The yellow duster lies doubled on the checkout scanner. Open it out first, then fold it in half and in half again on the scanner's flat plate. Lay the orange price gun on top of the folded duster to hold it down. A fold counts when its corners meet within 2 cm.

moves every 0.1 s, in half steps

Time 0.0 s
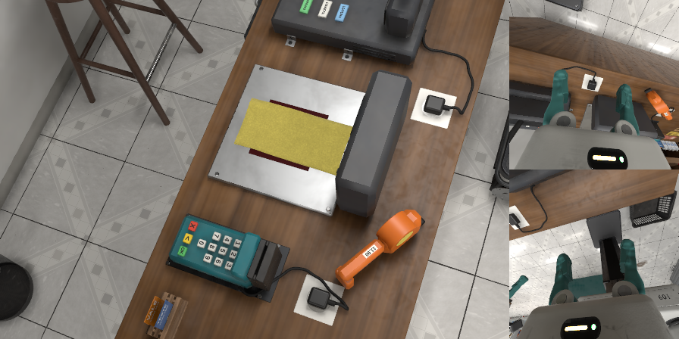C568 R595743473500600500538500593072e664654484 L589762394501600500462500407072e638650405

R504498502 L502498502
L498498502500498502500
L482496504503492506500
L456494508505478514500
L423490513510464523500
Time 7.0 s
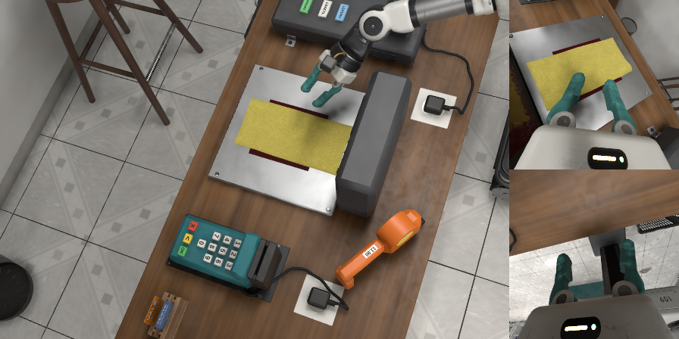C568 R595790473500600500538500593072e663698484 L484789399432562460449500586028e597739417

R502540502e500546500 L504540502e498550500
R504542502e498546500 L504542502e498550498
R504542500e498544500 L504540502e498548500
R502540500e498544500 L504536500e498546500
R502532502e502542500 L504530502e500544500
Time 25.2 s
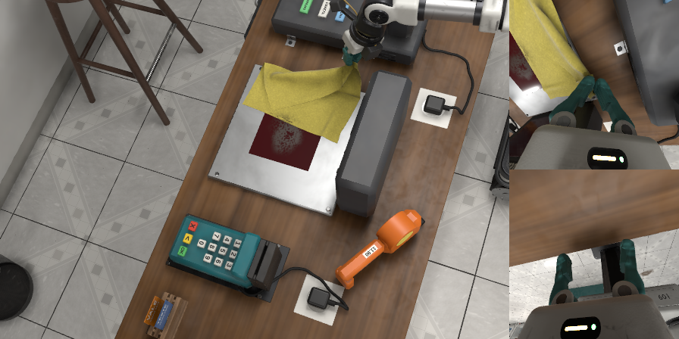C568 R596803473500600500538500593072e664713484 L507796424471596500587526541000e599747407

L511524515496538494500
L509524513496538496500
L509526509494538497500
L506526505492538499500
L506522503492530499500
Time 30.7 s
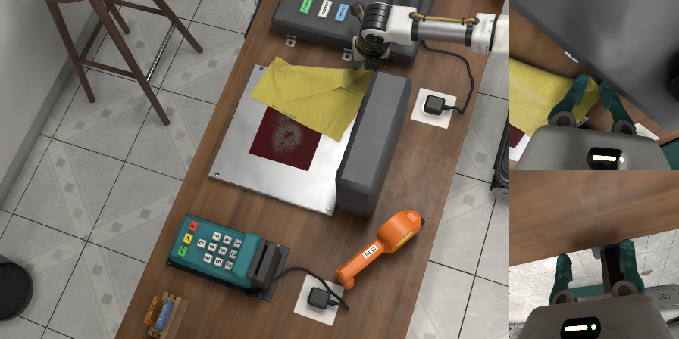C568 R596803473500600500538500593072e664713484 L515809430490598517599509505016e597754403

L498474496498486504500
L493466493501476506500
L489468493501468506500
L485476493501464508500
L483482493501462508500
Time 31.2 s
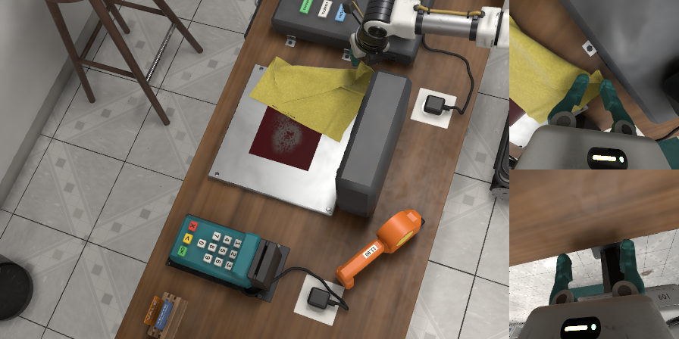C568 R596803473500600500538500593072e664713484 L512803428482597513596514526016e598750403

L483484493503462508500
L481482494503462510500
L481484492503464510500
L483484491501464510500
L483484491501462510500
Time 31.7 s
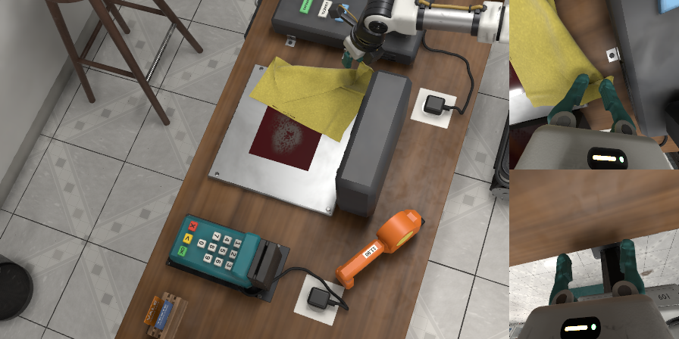C568 R596803473500600500538500593072e664713484 L507799426472596508581519556016e599748404

L481486494503462510500
L481490494507464511500
L481498494509466513500
L479500494509466515500
L479502494511466515500
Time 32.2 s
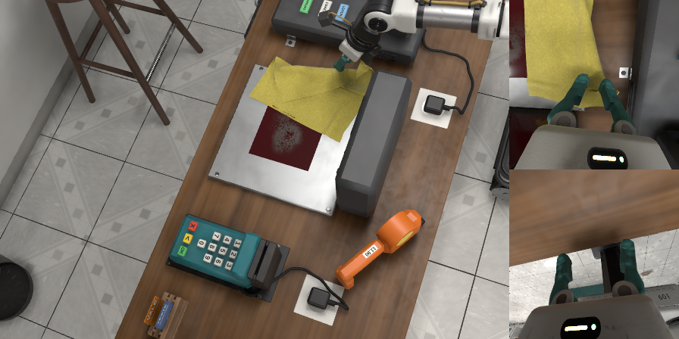C568 R596803473500600500538500593072e664713484 L501798424461592503557522580016e599748405

L479502494511466515500
L479502494511466515500
L479502494511466515500
L480502496511466515500
L479502494511466515500
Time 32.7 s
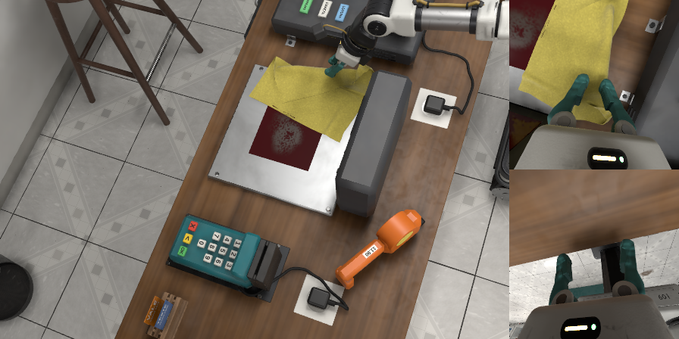C568 R596803473500600500538500593072e664713484 L495800423449586499527518595016e598749407

L481500494509466515500
L481500494509466515500
L479502494511466515500
L479506494511468515500
L477514494512470519500
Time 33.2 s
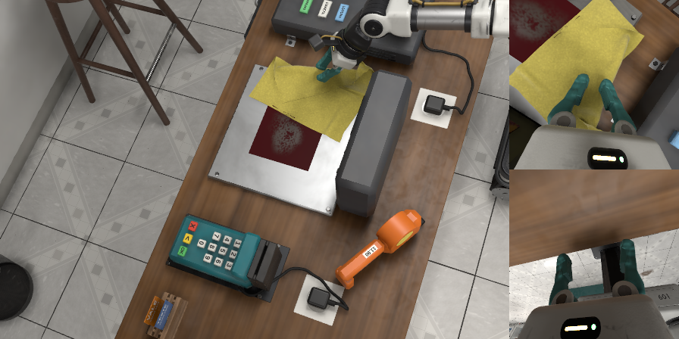C568 R596803473500600500538500593072e664713484 L489801421441580490496509600016e597752410

L475520494510472521500
L479520494508476519500
L486514497505484514500
L494506499503492510500
hold
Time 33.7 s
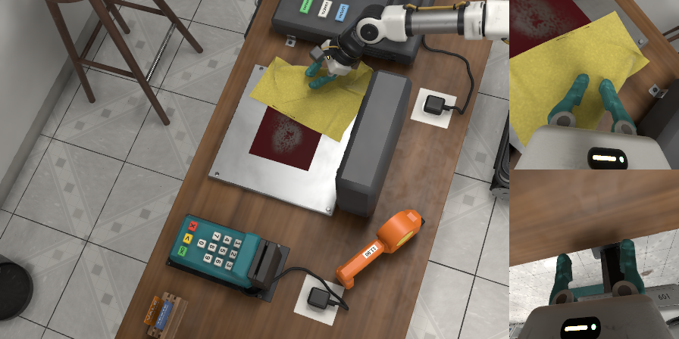C568 R596803473500600500538500593072e664713484 L484806419433572484478501598016e596757413

hold
L504496502500500500500
hold
L504498502
L502500500500500500504
L496504496500502502500
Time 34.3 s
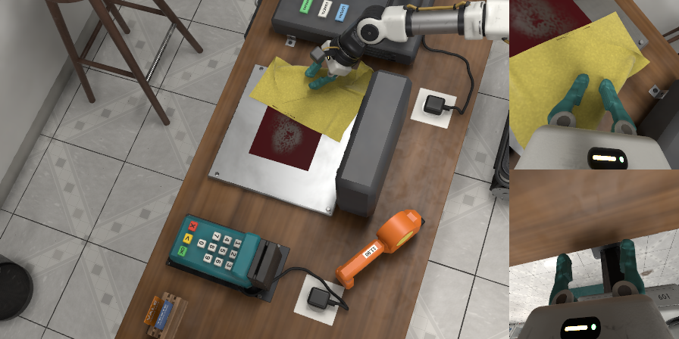C568 R596803473500600500538500593072e664713484 L484806419432572484478500597016e596757413

L494508497
L496508496498502502500
L500508496498500504500
L499504492499498506500
L499502484499494506500
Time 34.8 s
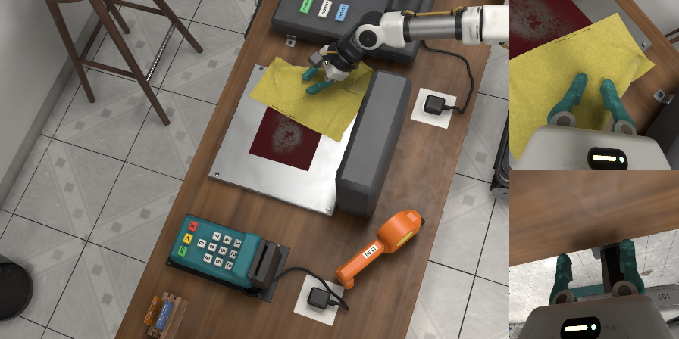C568 R596803473500600500538500593072e664713484 L482808418430570484478500598020e595760413

L496502478499490508500
L496502472497486510500
L494502472497486510500
L496502472497486508500
L494502472497486508500
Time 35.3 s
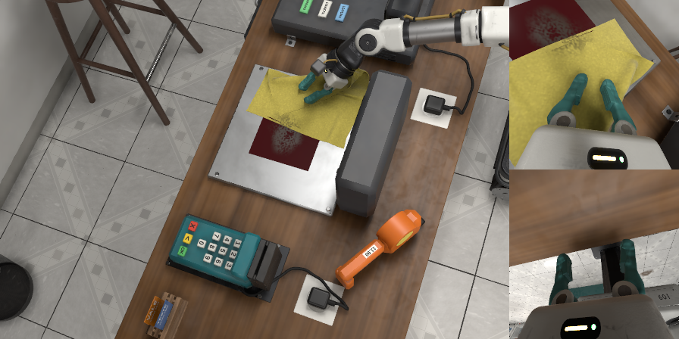C568 R596803473500600500538500593072e664713484 L480808411427564476468500595020e595762414

L495500470495488510500
L495500470495488510500
L496500474495488508500
L496502478497488508500
L499502486
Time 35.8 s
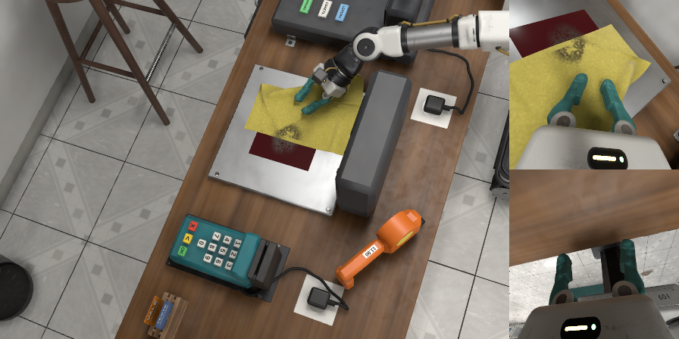C568 R596803473500600500538500593072e664713484 L478808405425557466458500591020e594767415

L501502494498496502500
L504502498
hold
hold
L504498500500500500522
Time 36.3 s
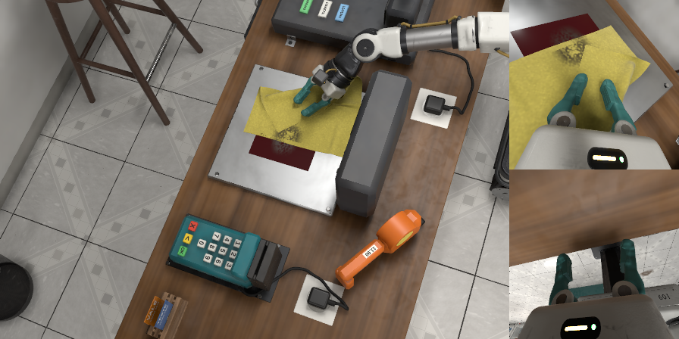C568 R596803473500600500538500593072e664713484 L478808404425556464457500590020e594768415

L504496500
L504492498
L502490498500500502500
L500490498500502504500
L500494498
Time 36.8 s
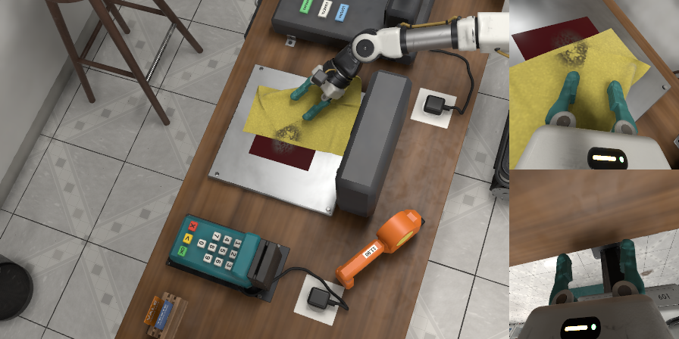C568 R596803473500600500538500593072e664713484 L477807403425555465457500590042e594768415

L500496498498504504500
L500500498500504504500
L502500500500502504500
L504502502
hold
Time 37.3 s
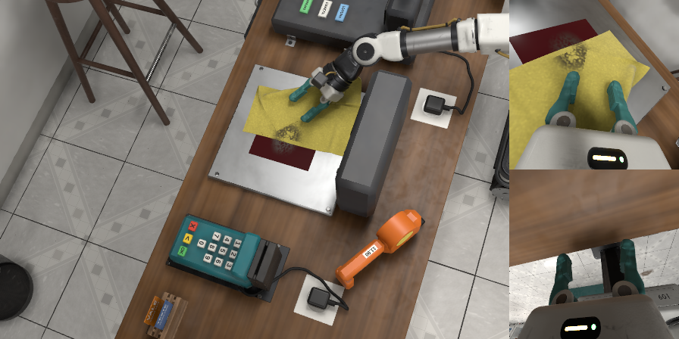C568 R596803473500600500538500593072e664713484 L476807403423553466459499591042e594767414

hold
hold
hold
hold
L506496499
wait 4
L504498502
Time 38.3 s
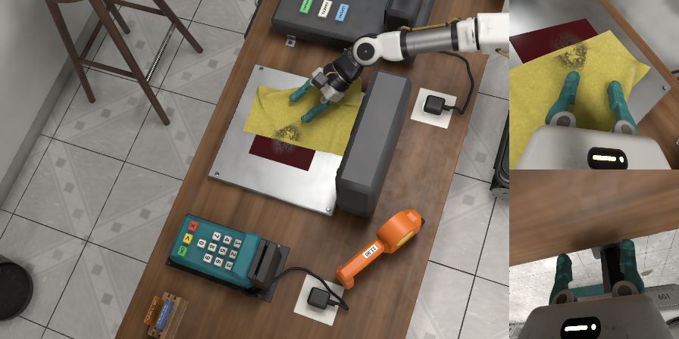C568 R596803473500600500538500593072e664713484 L476808403423553466459499591042e594767414

L504500502
hold
hold
L504498504500500500490
L503498506500500500490
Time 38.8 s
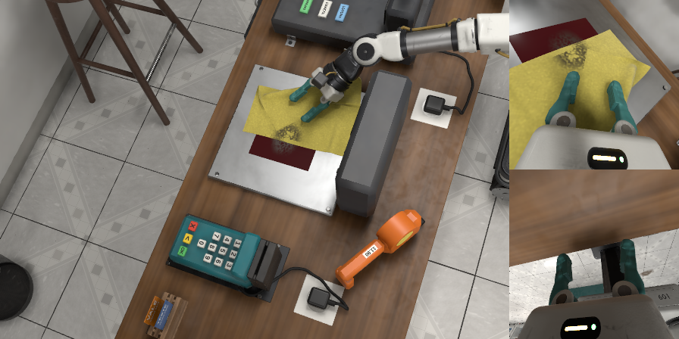C568 R596803473500600500538500593072e664713484 L476808403423553466459499591042e594767414

L503500506500500500490
L504498504500500500490
L506498501500500500490
L504498500500500500490
L504498500
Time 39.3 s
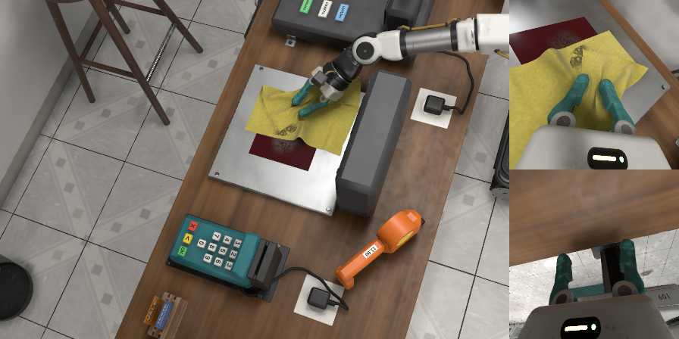C568 R596803473500600500538500593072e664713484 L476808404423553466459499591016e594769414

hold
hold
hold
L504494502
L504492502
L504492502
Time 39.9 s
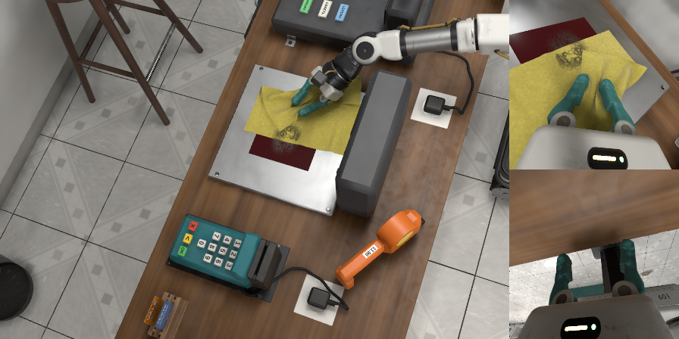C568 R596803473500600500538500593072e664713484 L476807404423554466459499591016e594769414

hold
hold
hold
L504498502500500502492
L504498504500500502492
L504498504500500500492
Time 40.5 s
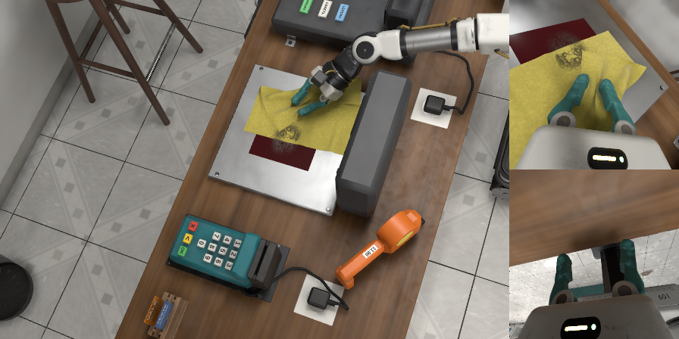C568 R596803473500600500538500593072e664713484 L476807404422553466459498591012e594768414

L504498504500500500494
hold
L504498502
hold
hold
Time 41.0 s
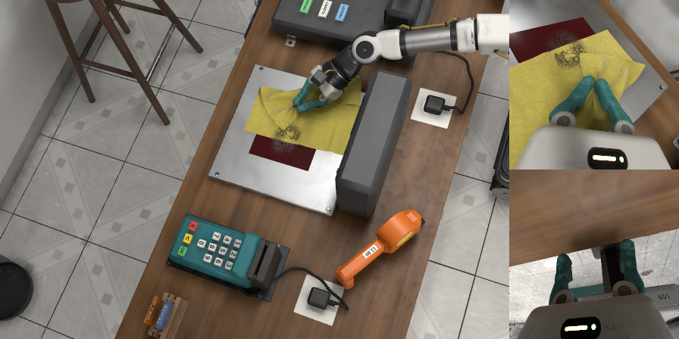C568 R596803473500600500538500593072e664713484 L476808404422553466459498591002e594770415

L504490502496504498500
L504482504494508497500
L504472506490510495500
L503466508487514493500
L503460514485520491495
